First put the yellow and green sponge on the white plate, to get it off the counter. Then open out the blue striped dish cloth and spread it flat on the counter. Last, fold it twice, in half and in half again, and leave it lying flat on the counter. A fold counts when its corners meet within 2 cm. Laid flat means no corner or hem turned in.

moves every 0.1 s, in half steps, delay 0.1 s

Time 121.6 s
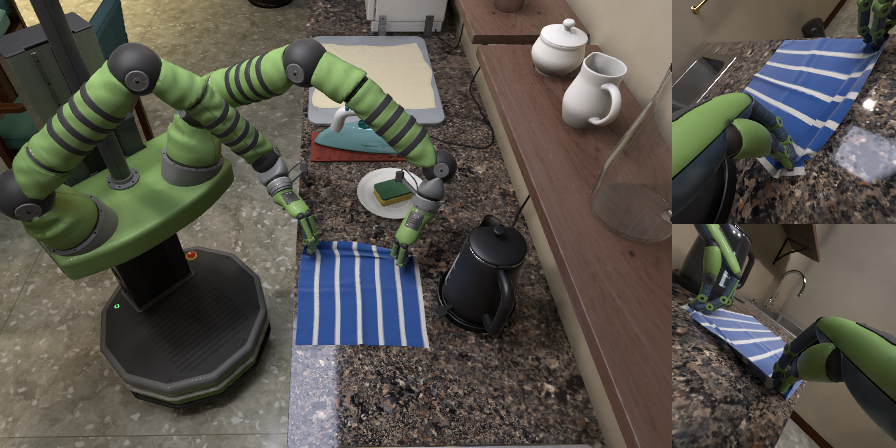C549 R486740441524585454539448424000t509539645i524542644m508552648e400634471 L546742436504600506550493586000t513463646i523454642m506450644e486642492

R493496505509500505500t506492501i499507499m499499496 L504500508t501512500i500490501m500494499
R493496505509500505500i499504499m499500498 L501500508t500508500i500494501m500497500
R493496505511500506500t503489501i499509499m500507499 L501500506t500512500i500490500m500493500
R496496505511500506500t500496500i500502500m500503500 L501500506t500508500i500494500m500498500
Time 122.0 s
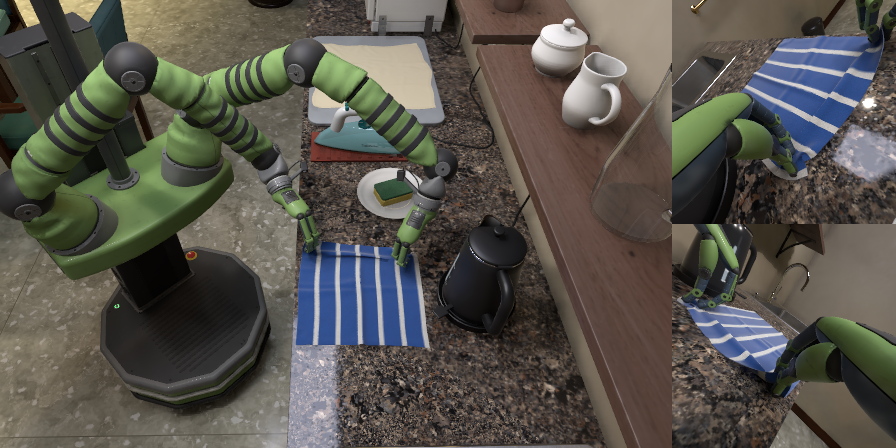C549 R486740442522588458541453422003t516532646i523551643m506549643e400632469 L547742437504600506550492586012t515472646i523445644m506445643e486642492

R497494503511500506500t498495500i501504501m500507501 L501500506t500511500i500491500m500495500
R497494503509500505500t498497500i501503501m500505501 L501498506t500509500i501492501
R495496503510500503500t499495500i500504500m500505501 L499498507t500509499i501491500m500495500
R495496503510498503500t500497500i500502500 L501498508t500509499i501490500m500495500
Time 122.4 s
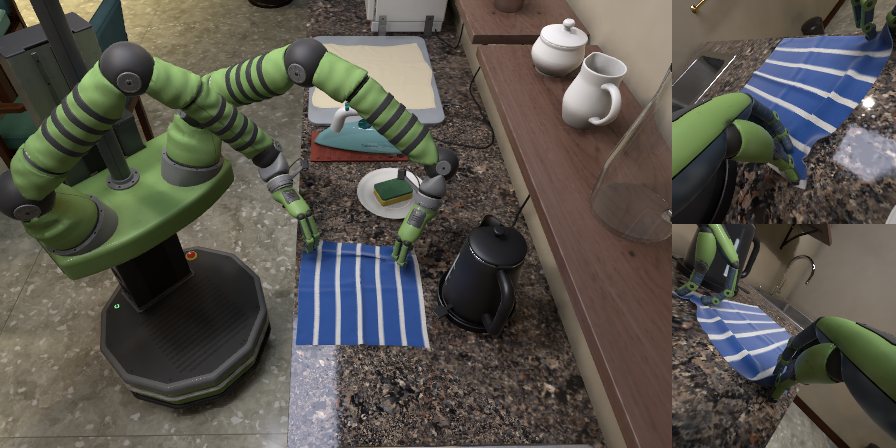C549 R485740443519591463542458419016t515526646i523557644m506557643e399630466 L548742438504600506550492586028t515482647i523438643m506440643e486642493

R495496503510500503500t500497500i500503500m500503500 L501498508t500501500i500492501m500495501
R495496503509500505500 L502498507t500498500m500497500
R495496503507500504500t500498500 Lt500495501i500500501m500502500
Lt500488501i499506499m500505498
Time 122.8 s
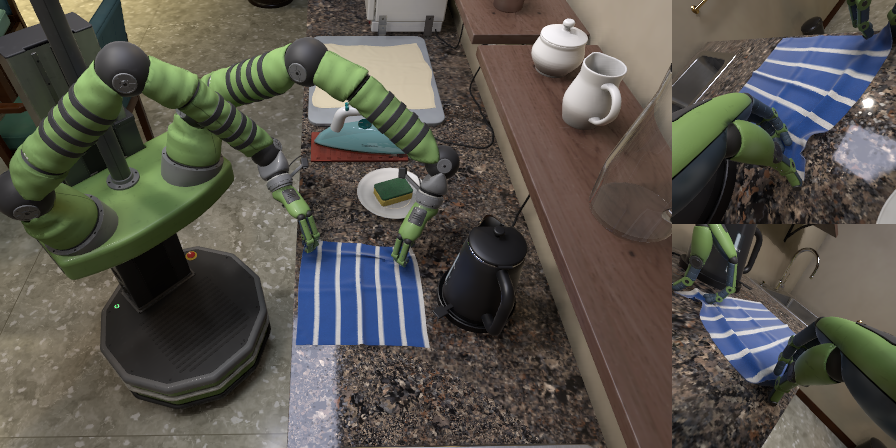C549 R485739444517593468543464417023t515522647i523560644m506560644e399628463 L549742439504600506550492586039t515487646i523430643m506434644e486642493

Lt500483501i499512497m499507498
Lm499506498
Lt500493500i500505500m500505500
Lt500499500m500504501
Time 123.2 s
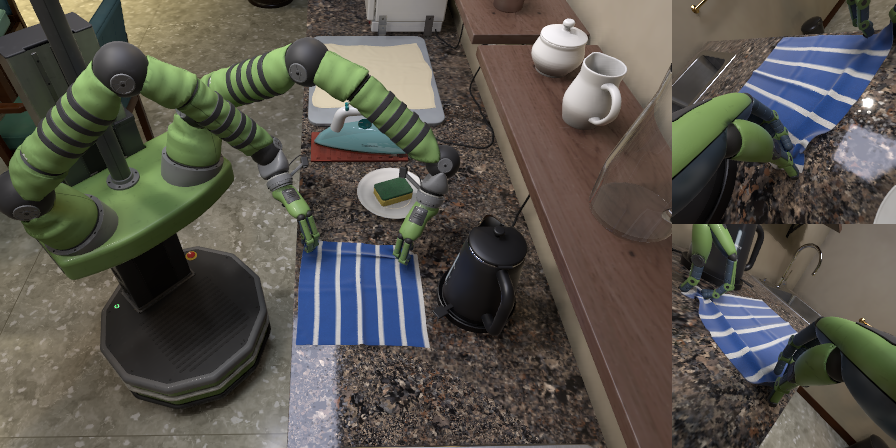C549 R484739444516594470544466417024t515522647i523561644m506561644e398628462 L549742440504600506550492586017t515472648i522440641m506441642e487642493

Lt500502499
Li500500501m500502501
Lt500502499m500502500
Li501501501m500502500
Lm500502500
Lm500502500
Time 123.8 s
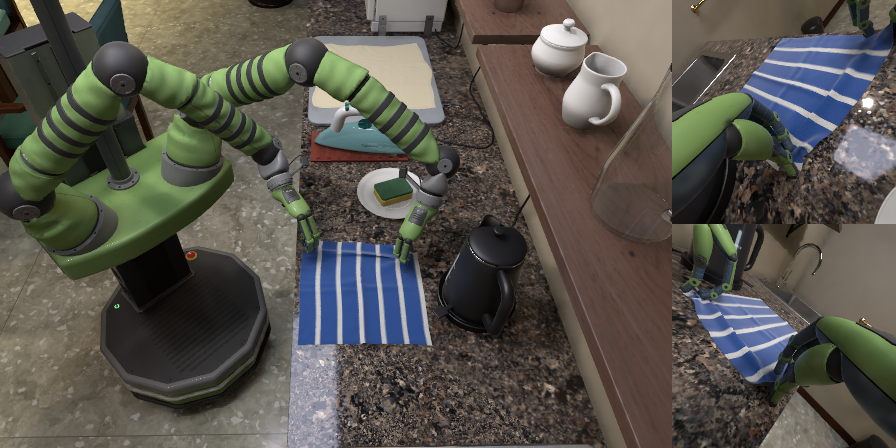C549 R484739444516594470544466417024t515522647i523561644m506561644e398628462 L549742440504600507550492586014t515473646i523442643m506446643e487642493

hold
Rt500499500
R498494499503498503500 L497494500m500501500
R497486497508494506500i500501500m500501500 L496486502
R497478497515488510500t500499500 L494478501
R497474497520484514500 L496472499
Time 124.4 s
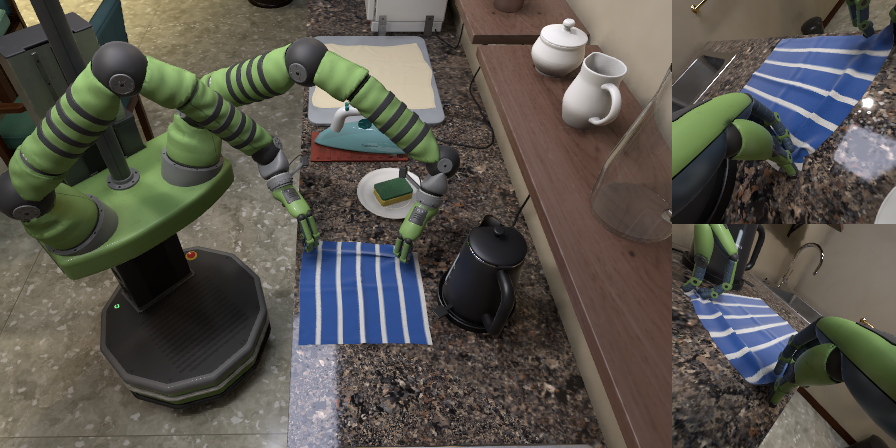C549 R484739444515594471545467417025t515521647i523561644m506561644e398627460 L549741440504600506550492586013t515473646i523442643m506448643e486642493

R497472500523482513500t500498500i500501500m500501500 L495470496t500504500i500499500m500493500
R498470499523482516500t500499500 L497468497t500509500i500493500m500487500
R498468499524482515500t500498500i500501500m500502500 L497468497t500510500i500492500
R500466497524482515500t500499500m500501500 L497468500
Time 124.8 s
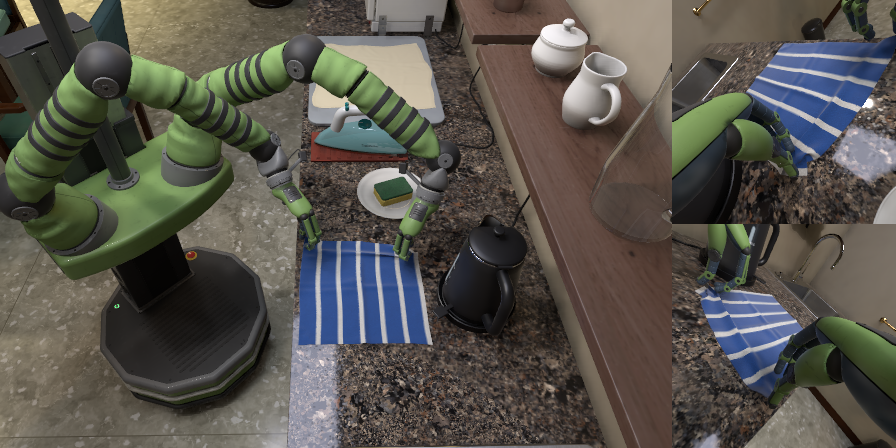C549 R484735445510598483554480418028t515519647i523562644m506562644e395622451 L548737439504600507550492586021t515477647i523440643m506442643e485640494

R500468497524482515500t500499500i500501500m500501500 L496472502
R498472499521484515500t500499500 L496474502
R497480497515488510500 L497482500
R497486500
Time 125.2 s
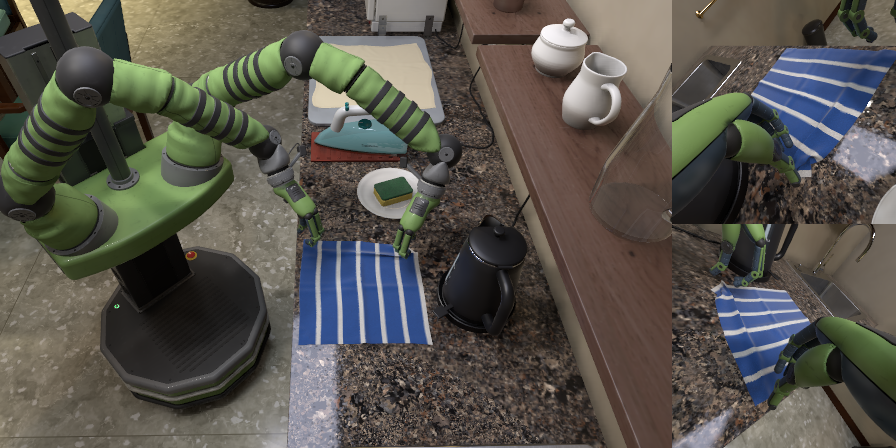C549 R484731445503600496563495422030t515518647i523563644m506564644e392619441 L548733439504600506550492586034t515483647i523434643m506435643e484638494

hold
R497496500502500501500 L499496502
hold
hold
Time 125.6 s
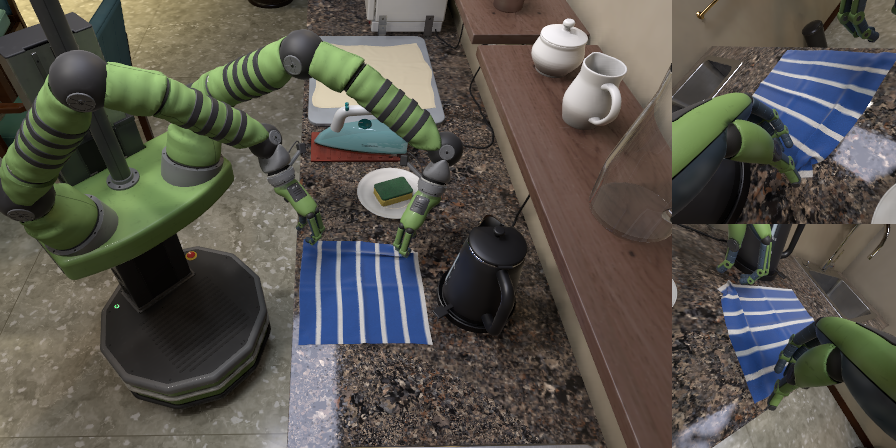C549 R484729445500600500565500424031t515518647i523564644m506564644e391619438 L548732439504600506550492586034t515483647i523434643m506435643e484638494

hold
L490498497500504500500t500503500i500498501m500497501
L483498496499510502500
L475498492499514502500t500506499i500495500m500494500
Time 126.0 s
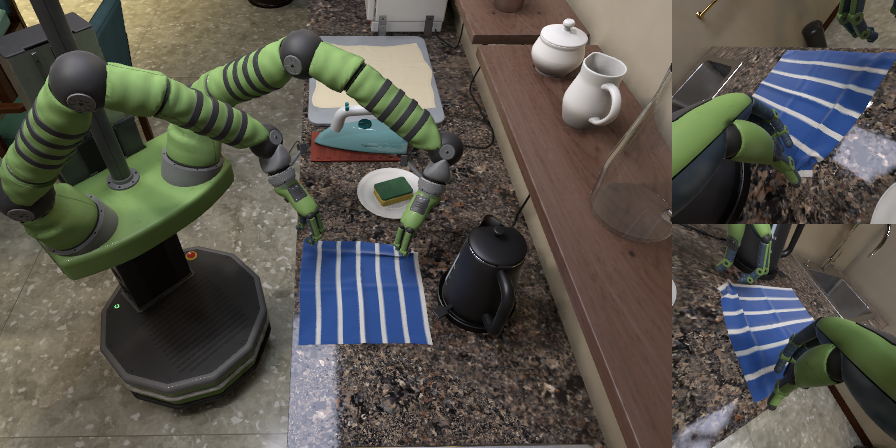C549 R484729445500600500565500424031t515518647i523564644m506564644e391619437 L548732439504600506551492586036t515485646i523433644m506434644e484638494

L474498491497518503500t500502500i500498500m500498500
L472500490497520503500t500507500i500493500m500493500
L474502491497520503500t500503500i500498500m500498500
L475504492496522502500t500507499i500493500m500493500
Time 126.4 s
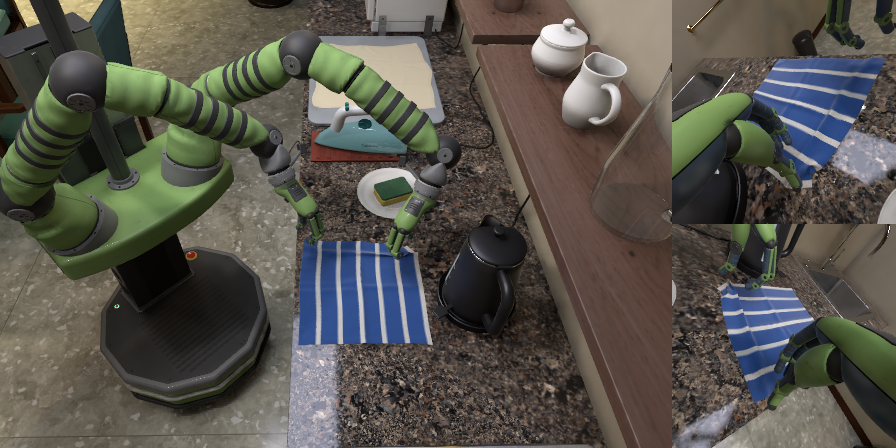C549 R484729445500600500565500424031t515518647i523564644m506564644e391619437 L545732438503600505559494580048t515490646i523428644m506428644e484638494

L479504493496522502500t500503500i500498500m500498500
L484506494495522503500t500508499i500493500m500493500
L487506497496522505500t500502500i500498500m500498500
L490510497497520503500t500507499i500493500m500493500
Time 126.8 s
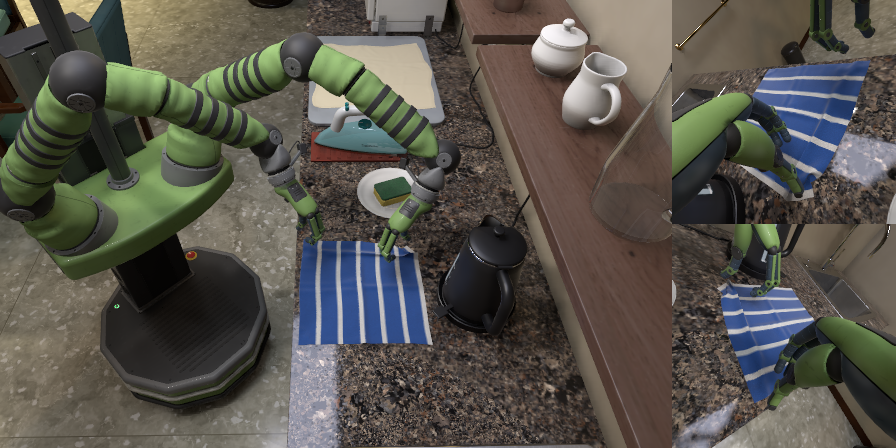C549 R484729445500600500565500424031t515518647i523564644m506564644e391619437 L542733437502600502568497573059t515496646i523422644m506422644e484639493

L491510498497516503500t500503499i500497500m500497500e505520481
L493520499499512502500t501508498i500492500m500492500
L496528499
L497526500
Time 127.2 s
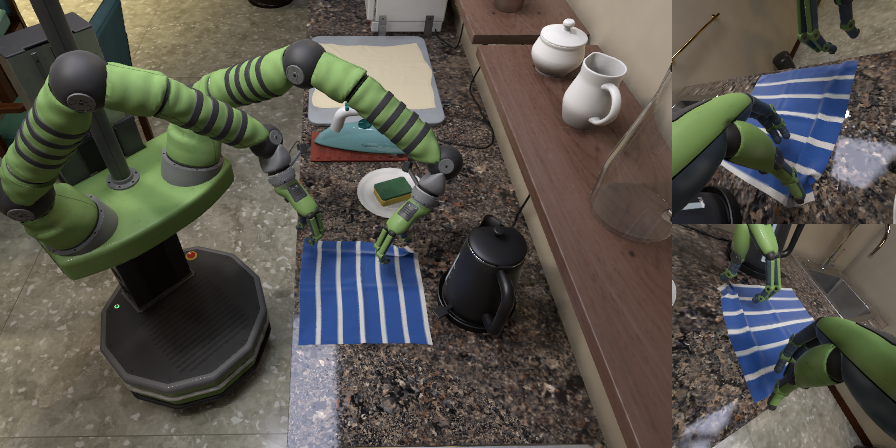C549 R484729445500600500565500424031t515518647i523564644m506564644e391619437 L541736436501600501575499567072t515502644i523416644m506415644e485642491

hold
L497504500
hold
hold
hold
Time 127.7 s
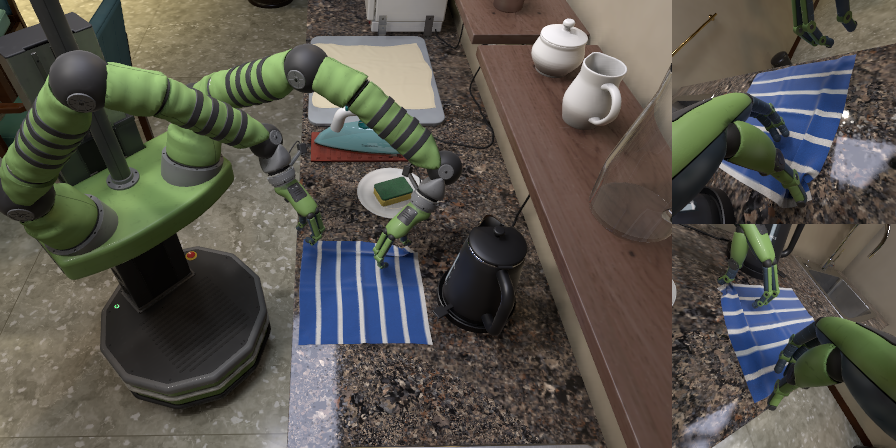C549 R484729445500600500565500424031t515518647i523564644m506564644e391619437 L541739436501600501575499566077t515505644i523413644m506413644e486644490

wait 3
L498500499
L497504500
L497510500
L497512500
L497514500
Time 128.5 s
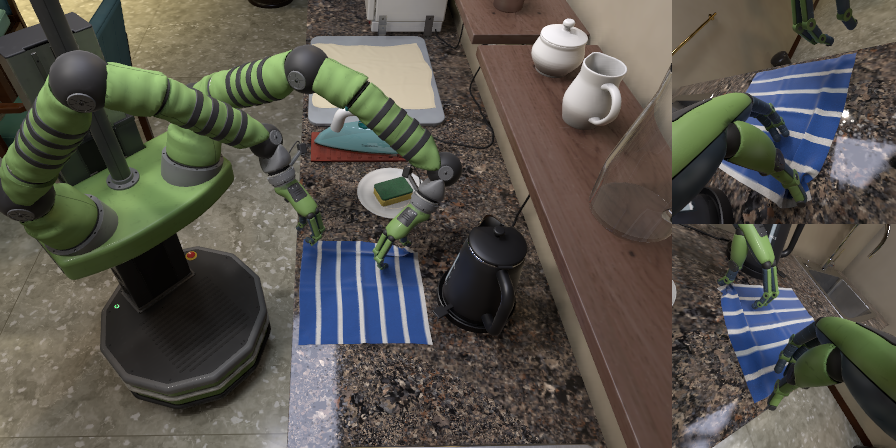C549 R484729445500600500565500424031t515518647i523564644m506564644e391619437 L541740436501600501575499566077t515505644i523413644m506413644e486644490

L497512500
L497512500
L497510500t500503500i500498500m500498500
L499506502
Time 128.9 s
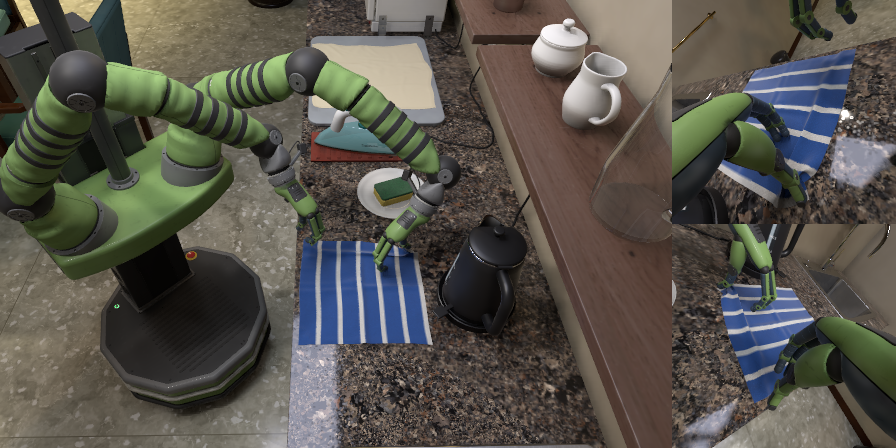C549 R484729445500600500565500424031t515518647i523564644m506564644e391619437 L541742436501600501575499566077t515505644i523413644m506413644e487645489

L500506503t500502499i500497500m500497500
L500506503t500503499i500495500m500495500
L502504504t500504499i499493500m500494500
L502504504t500505499i499492500m500492500
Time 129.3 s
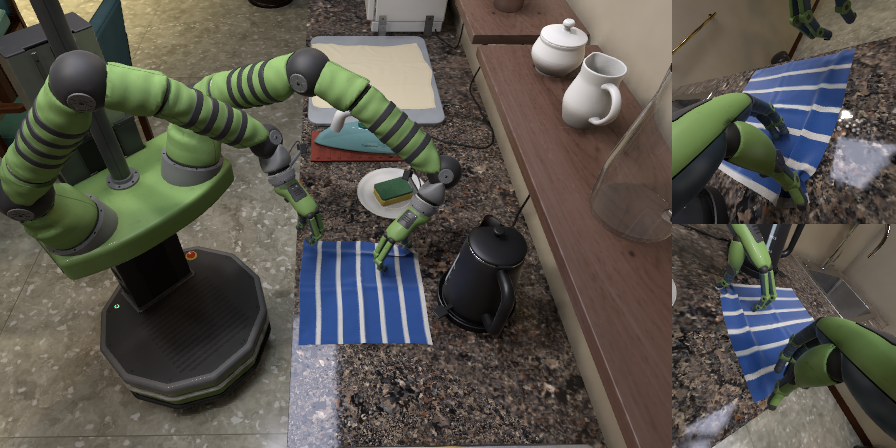C549 R484729445500600500565500424031t515518647i523564644m506564644e391619437 L541742437500600500575500566083t515508643i523411644m506410643e487646489

L503504505500500500500t500503499m500494500
L503504505t500504503i500493500m500493501
Li500494500m500494501
L502504504t500500501i500493500m500493501
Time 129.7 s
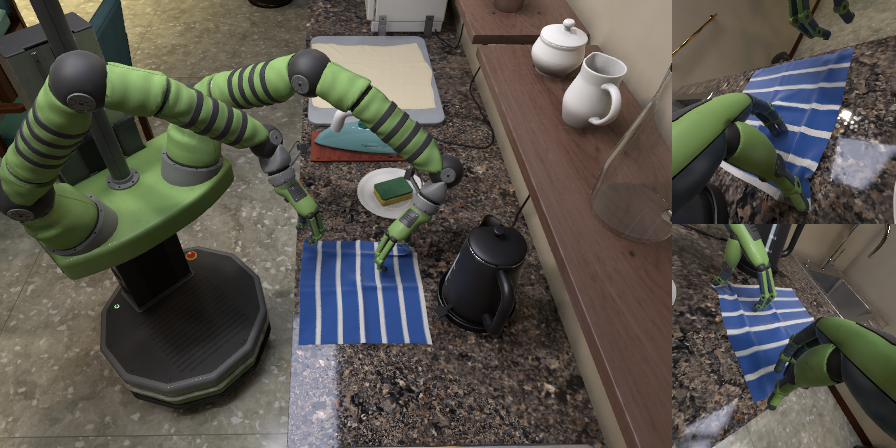C549 R484729445500600500565500424031t515518647i523564644m506564644e391619437 L542742437500600500575500566096t515513644i523402644m506402644e488647490

L502506507t499507496i500498500m500497500
L504506508t500509494
L502506507t500510493m500499500
L502504507499500502500t500506497i500499500m500498500
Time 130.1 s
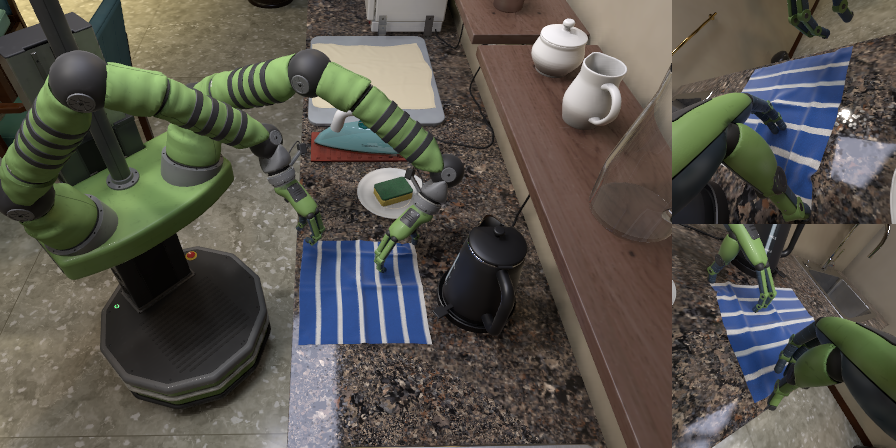C549 R484729445500600500565500424031t515518647i523564644m506564644e391619437 L543742438500600500575500566108t515520641i523398644m506397643e488647490

L502504507t500500502i501500500m500500501
L504502508t500499503i501497500m500498500
L505502507t500499502
Lt500500501
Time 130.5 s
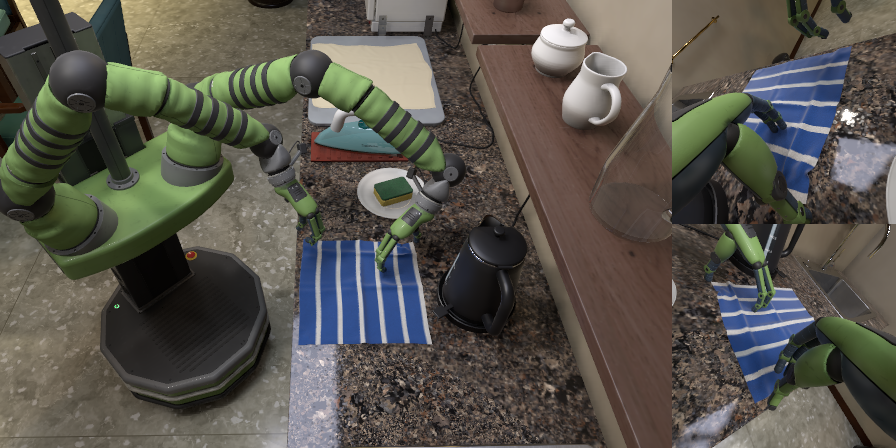C549 R484729445500600500565500424031t515518647i523564644m506564644e391619437 L544743439499600499575502566113t515523642i523396644m506393643e489648491

Lt500499501i500499500m500501501
Lt500500501
Lm500502501
Li499501500m500503501
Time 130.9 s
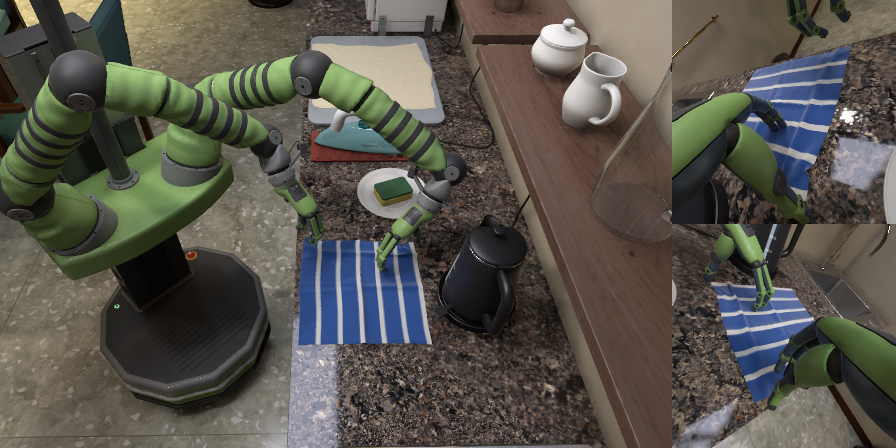C549 R484729445500600500565500424031t515518647i523564644m506564644e391619437 L544742439499600499575501566115t515523643i524394644m506392643e489648491

Lm500504501
Li500501500
Lm500504501
hold
Lm500504500
hold
Lm500504500
Lt501501499m500503501
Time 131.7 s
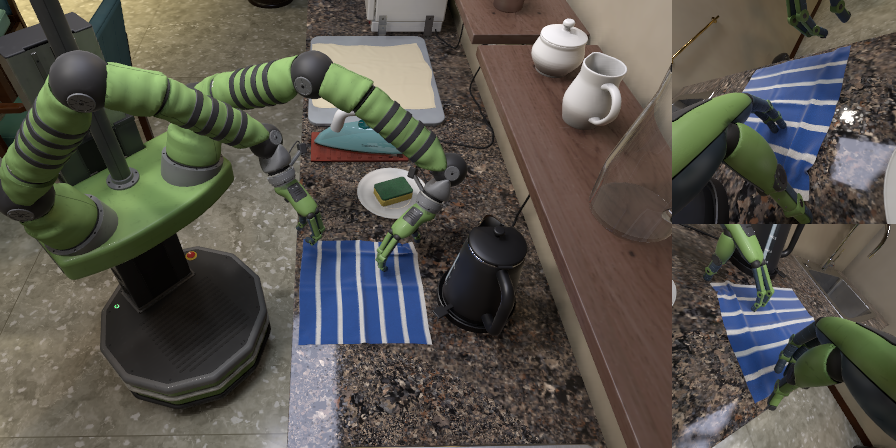C549 R484729445500600500565500424031t515518647i523564644m506564644e391619437 L544743439499600499575502566113t515523643i523395643m506395643e489648491

Lt500502499m500503501
L497498503
L497492503500498500500t500499500i500501500m500503501
L497486503499498502500t500498501
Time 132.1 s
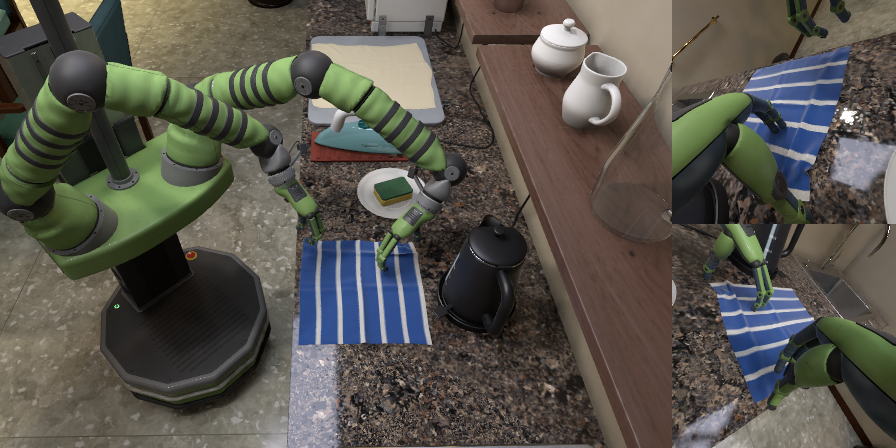C549 R484729445500600500565500424031t515518647i523564644m506564644e391619437 L544742439499600499575502566114t515525642i523395643m506397644e489648491

L497480503t500498501i500502500m500503500
L494480501499500502500t500495501i500502500m500500499
L490486500t500491502i500505501m500501500
L485492496t500495500i500505500m500503500
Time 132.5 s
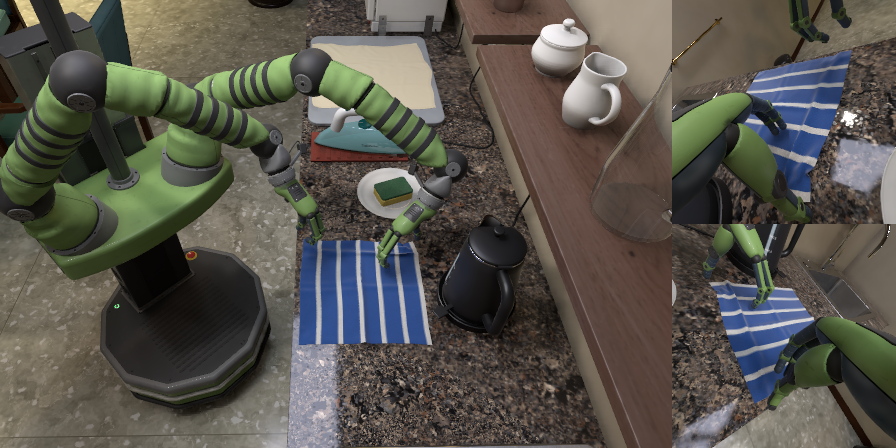C549 R484729445500600500565500424031t515518647i523564644m506564644e391619437 L544740439498600498575503567106t515520643i523398643m506399644e489647492

L484496494t500498501m500502500
L482496493t500492502i499507501m500505500
L481496495t500499500i500504500m500504500
L483496496m500504500
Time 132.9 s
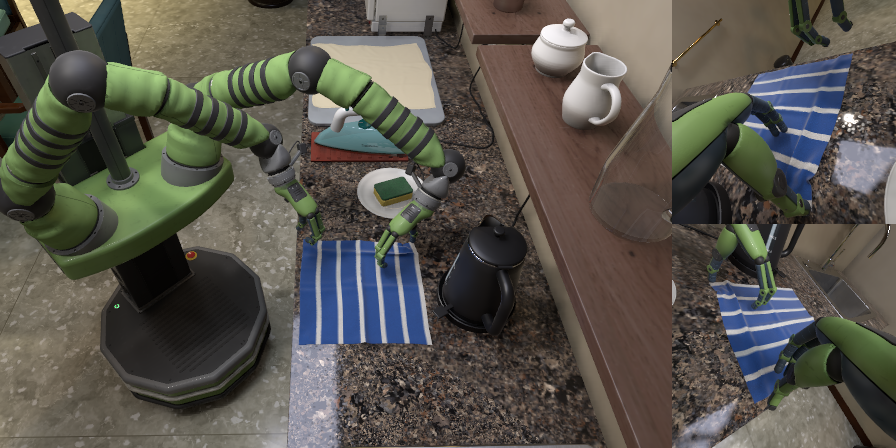C549 R484729445500600500565500424031t515518647i523564644m506564644e391619437 L542740438498600498575503566093t515512645i523405644m506403644e488646491

Lt499502501
L494500498t500498501i500501500
L496504499t500491502i500508500m500504499
L497510500t500505498i500499500m500500499
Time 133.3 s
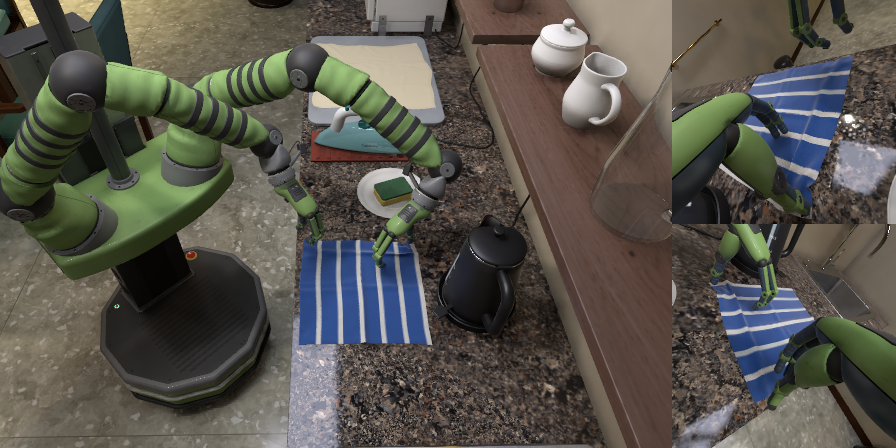C549 R484729445500600500565500424031t515518647i523564644m506564644e391619437 L541740438498600498575503566091t515512645i523407644m506406644e487644491

L497510500t500505497i500498500m500499500
L497512500
L497512500t500500498
L497510500t500496502
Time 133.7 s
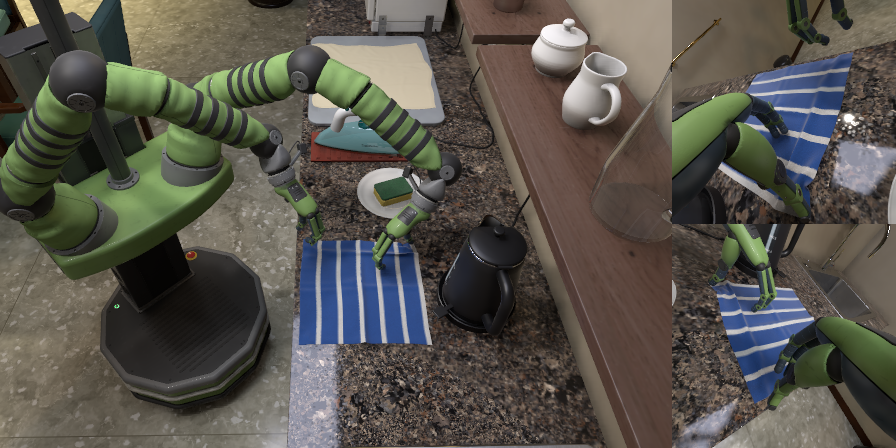C549 R484729445500600500565500424031t515518647i523564644m506564644e391619437 L541742438498600498575503566096t515517643i523407644m506406643e488645491

Lt500496501i500499500m500499500
Lt500498502i500498500
L499506502t500496502
L500504503t500500497i500497500m500497500
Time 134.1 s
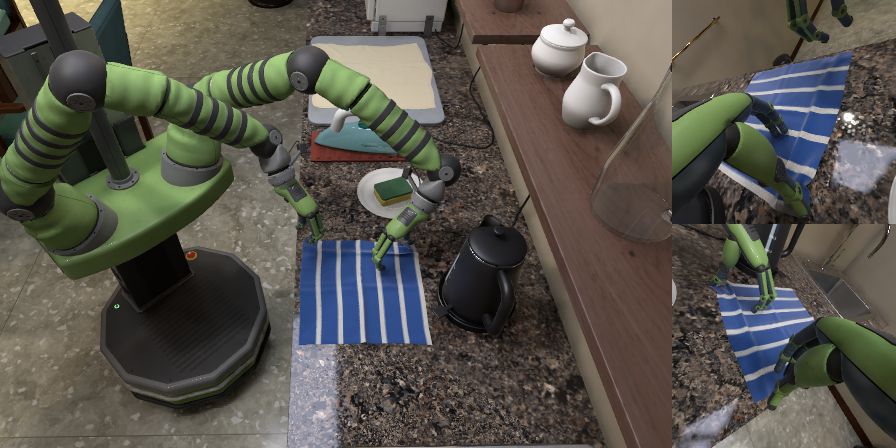C549 R484729445500600500565500424031t515518647i523564644m506564644e391619437 L541742438499600498575502566097t515518643i523405644m506405644e488645491

L502506504t500501496i500499500m500499500
L503504505t499504494i500497500m500497500
L503502505t500499500i500501500m500500501
Lt500501500i500496500m500496501
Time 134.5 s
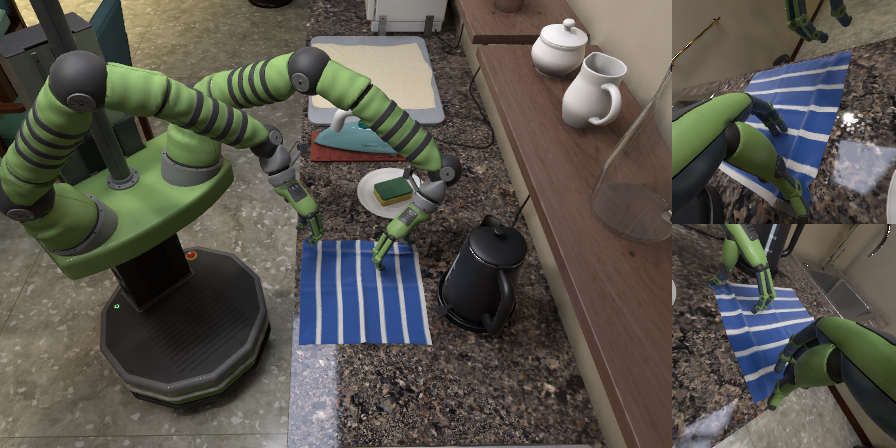C549 R484729445500600500565500424031t515518647i523564644m506564644e391619437 L541743438498600498575503566101t515518640i523402644m506402643e488646491

L501502506t500502497i500501500m500501500
L502504504t500504496i500495500m500495500
L502502504t500504498i500501500m500499500
L502500504t500502503i500495500m500494500
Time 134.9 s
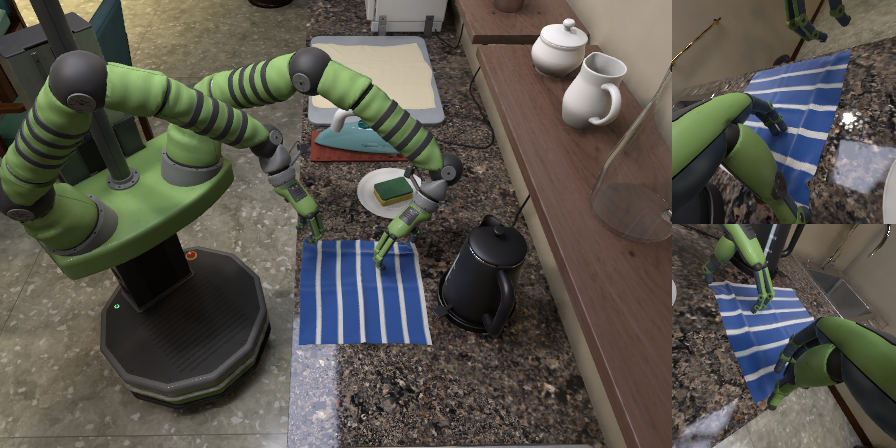C549 R484729445500600500565500424031t515518647i523564644m506564644e391619437 L542743439498600498575503566107t515522639i523400644m506400644e488647491

L502500504t501500504m500494500
Lt501498503m500494500
Lm500498500
Lt501498501m500501500
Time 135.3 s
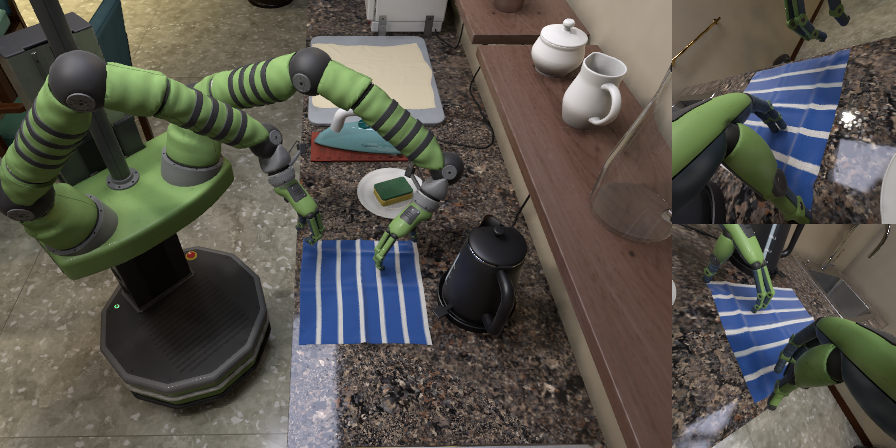C549 R484729445500600500565500424031t515518647i523564644m506564644e391619437 L542742439498600498575502566113t515523643i523396644m506394644e489647491

Lt501498501m500502500
hold
hold
R496494492498492496500 L497496503
R494490485496484492500 L497484500t500497500i500503500m500503500
